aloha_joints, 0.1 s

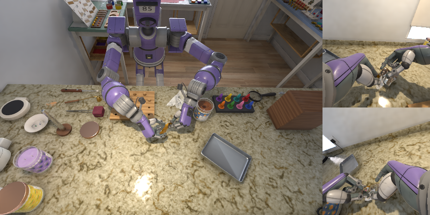R joints 108 10 -48 53 78 -67 52, 687 68 68, -26 78 -56, 94 8 -34, 20, tips 15 23 124, 15 72 126, 6 43 75, -10 40 67. L joints 117 46 -78 89 77 -47 63, 667 105 60, 6 -61 -79, -100 -9 -1, 0, tips 13 -39 125, 17 -51 125, 6 -45 63, -10 -43 55. Torso joints 332. Base. Camera 1003 16 694, -57 6 -82, 5 100 4
[2.043, 0.802, -1.366, 1.549, 1.344, -0.818, 1.104, 0.00, 0.013, -0.039, 0.125, 0.017, -0.051, 0.125, 0.006, -0.045, 0.063, -0.010, -0.043, 0.055, 1.878, 0.174, -0.846, 0.927, 1.366, -1.161, 0.915, 0.21, 0.015, 0.023, 0.124, 0.015, 0.072, 0.126, 0.006, 0.043, 0.075, -0.010, 0.040, 0.067, 0.332, 0.000, 0.000, 0.000]

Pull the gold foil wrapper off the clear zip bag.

[2.043, 0.802, -1.366, 1.549, 1.344, -0.817, 1.104, 0.00, 0.016, -0.054, 0.120, 0.019, -0.038, 0.121, 0.006, -0.045, 0.063, -0.010, -0.043, 0.055, 1.874, 0.175, -0.848, 0.938, 1.361, -1.158, 0.923, 0.20, 0.015, 0.023, 0.124, 0.015, 0.071, 0.126, 0.006, 0.043, 0.075, -0.010, 0.040, 0.067, 0.333, 0.000, 0.000, 0.000]
